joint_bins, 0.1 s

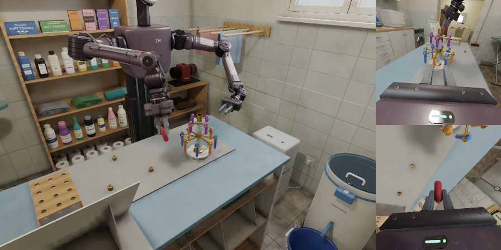R joints 106 43 -109 92 -70 -10 8, 614 -249 1046, 39 -10 -91, 73 64 24, 20. L joints 71 62 -114 82 21 52 -109, 536 189 976, 25 -95 -17, -97 -25 0, 25. Torso joints 790. Base. Camera 1290 -660 1521, -68 54 -49, 62 79 1

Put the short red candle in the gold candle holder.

132 117 130 128 123 132 127 25 128 128 128 128 128 128 128 58 128 128 128 128
